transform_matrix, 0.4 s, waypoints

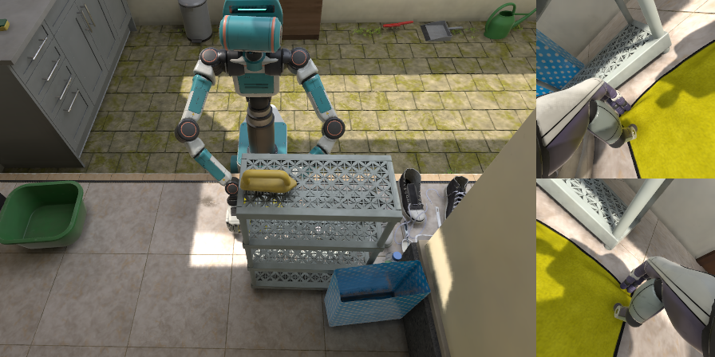R 655 -81 15, 0 0 -100, 100 4 0, 30, tips 15 25 121, 21 69 123, 4 71 122, -12 69 120, -27 70 108. L 646 148 15, 0 0 -100, -100 -5 0, 29, tips 15 -26 121, 21 -69 123, 4 -71 122, -13 -69 119, -28 -70 108. Camera 1451 116 1580, -57 -3 -82, -2 100 -3
right matrix: -0.040 0.999 0.000 0.655 0.999 0.040 0.001 -0.081 0.001 0.000 -1.000 0.015; gripper: 0.030; thumb: 0.015 0.025 0.121; index: 0.021 0.069 0.123; middle: 0.004 0.071 0.122; ring: -0.012 0.069 0.120; little: -0.027 0.070 0.108
left matrix: 0.050 -0.999 0.001 0.646 -0.999 -0.050 0.000 0.148 0.000 -0.001 -1.000 0.015; gripper: 0.029; thumb: 0.015 -0.026 0.121; index: 0.021 -0.069 0.123; middle: 0.004 -0.071 0.122; ring: -0.013 -0.069 0.119; little: -0.028 -0.070 0.108

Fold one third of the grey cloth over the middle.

right matrix: -0.038 0.999 0.001 0.655 0.999 0.038 -0.001 -0.081 -0.001 0.001 -1.000 0.011; gripper: 0.006; thumb: 0.017 0.041 0.117; index: 0.021 0.058 0.121; middle: 0.004 0.064 0.122; ring: -0.012 0.064 0.120; little: -0.027 0.066 0.108
left matrix: 0.049 -0.999 -0.003 0.645 -0.999 -0.049 0.001 0.148 -0.002 0.003 -1.000 0.011; gripper: 0.005; thumb: 0.016 -0.041 0.117; index: 0.020 -0.058 0.121; middle: 0.004 -0.064 0.121; ring: -0.012 -0.064 0.119; little: -0.028 -0.066 0.108
